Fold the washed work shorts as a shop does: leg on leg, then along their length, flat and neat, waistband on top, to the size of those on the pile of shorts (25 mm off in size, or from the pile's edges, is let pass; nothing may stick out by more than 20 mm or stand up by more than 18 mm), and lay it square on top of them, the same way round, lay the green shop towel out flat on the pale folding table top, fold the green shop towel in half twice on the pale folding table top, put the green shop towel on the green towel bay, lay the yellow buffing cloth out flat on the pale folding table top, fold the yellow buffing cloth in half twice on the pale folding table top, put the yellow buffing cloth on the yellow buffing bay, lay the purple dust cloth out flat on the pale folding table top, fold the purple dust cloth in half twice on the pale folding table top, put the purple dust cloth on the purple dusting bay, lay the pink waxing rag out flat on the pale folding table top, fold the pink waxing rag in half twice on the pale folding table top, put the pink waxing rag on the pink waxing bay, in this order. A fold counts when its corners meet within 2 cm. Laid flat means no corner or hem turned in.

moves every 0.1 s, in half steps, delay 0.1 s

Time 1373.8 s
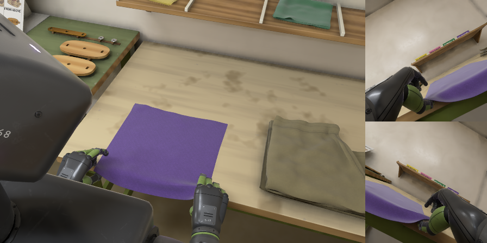C543 R516667368503557582517419556023t515520625i515573625m506543574r490540566l479539560e571636275 L453667387543557570483581444023t515479625i515427625m506456574r490460566l479461560e354648323

R500500500t500506500i500496500 Lt500495500i500504500e500496506
R500502498 L500500498
R498504496t500506499i500496500 L500502496t500495500
R498504496t500505500i500496500 L500502494t500495500i500504500
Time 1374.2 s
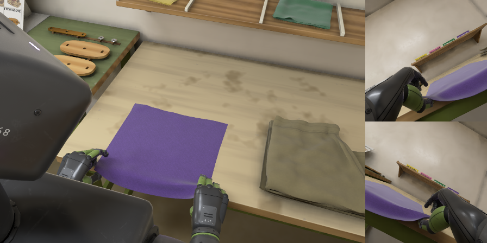C543 R516668368503557582517419556017t515525625i515571625m506543574r490540566l478539560e571636275 L453667387543557570483581444018t515475625i516429625m506456574r490460566l479461560e354648323

R500504496t500504500i500496500 L500502494t500496500
R500502496t500503500i500496500 L498502496t500495500i500504500
R498502496t500504500i500496500 L498504496t500496500i500504500
R498502496t500504500i500496500 L498504496t500496500i500504500
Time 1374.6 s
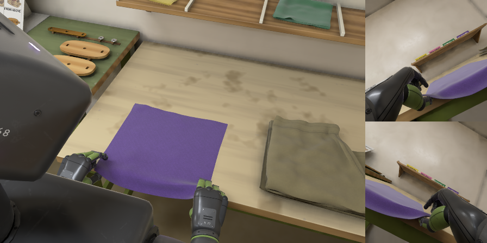C543 R516669367503557582517419556010t515529624i516567625m506543574r490540566l478539560e571637274 L453668386544557570483581444010t515470625i516433625m506456574r490460566l479461560e354648323

R500504496t500504500i500496500 L498504496t500495500i500504500
R500504496t500504500i500496500 L498504496t500495500i500504500
R500502496t500504500i500495500 L498504496t500495500i500504500
R500502496t499504500i500495500 Lt500495500i500505500
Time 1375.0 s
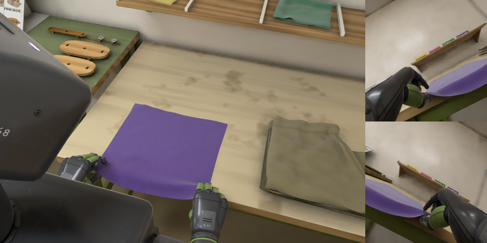C543 R516669366503557582517419556003t516534625i516562625m506543574r490540566l478539560e571637274 L452669385543557570483581444002t515465625i516438625m506456574r490460566l479461560e353648322

R500504496t499505500i500495500 L500502498t499495500i500505500
R498504496t500505500i501495500 L500502496t499495500i500505500
R498502498t500505500i500495500 Lt500494500i501505500
Rt500505500i500495500 L498498498t500494500i500505500
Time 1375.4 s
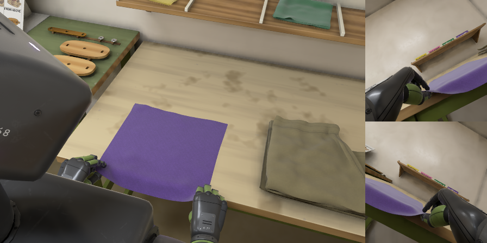C543 R516670365503557582517419556000t515540625i516556626m506543574r490540566l478539560e571637273 L452670384543557570483581444000t515459625i516444626m506456574r490460566l479461560e353648322

Rt500506499i501494499 Lt500494499i501506499
Rt500507499i501493498 Li501508498
Rt501506499i501495499 Lt501492498i501506498
Rt501509497i502490497m500500499r500500499l500500499 Lt501488497i502510497m500500499r500500499l500500499
